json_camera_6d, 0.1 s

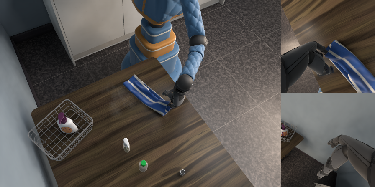R -363 -539 970, -2 50 87, -87 42 -27, 96, tips 17 -13 122, 29 106 123, 6 107 125, -18 107 121. L 138 24 1261, -49 -11 87, -45 -82 -36, 15, tips 17 -21 123, 26 -72 125, 6 -33 76, -13 -41 66. Camera 1905, 2 -50 -87
{"right": {"position": [-0.363, -0.539, 0.970], "rotation": [0.498, 0.758, -0.422, -0.867, 0.421, -0.267], "gripper": 0.096, "thumb": [0.017, -0.013, 0.122], "index": [0.029, 0.106, 0.123], "middle": [0.006, 0.107, 0.125], "ring": [-0.018, 0.107, 0.121]}, "left": {"position": [0.138, 0.024, 1.261], "rotation": [-0.747, 0.564, -0.352, -0.451, -0.819, -0.355], "gripper": 0.015, "thumb": [0.017, -0.021, 0.123], "index": [0.026, -0.072, 0.125], "middle": [0.006, -0.033, 0.076], "ring": [-0.013, -0.041, 0.066]}}

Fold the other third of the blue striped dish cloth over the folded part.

{"right": {"position": [-0.363, -0.539, 0.970], "rotation": [0.498, 0.758, -0.422, -0.867, 0.420, -0.268], "gripper": 0.096, "thumb": [0.017, -0.013, 0.122], "index": [0.029, 0.106, 0.124], "middle": [0.006, 0.107, 0.125], "ring": [-0.018, 0.107, 0.121]}, "left": {"position": [0.141, 0.021, 1.262], "rotation": [-0.747, 0.564, -0.351, -0.450, -0.818, -0.357], "gripper": 0.015, "thumb": [0.017, -0.021, 0.123], "index": [0.026, -0.072, 0.125], "middle": [0.006, -0.033, 0.075], "ring": [-0.013, -0.041, 0.066]}}
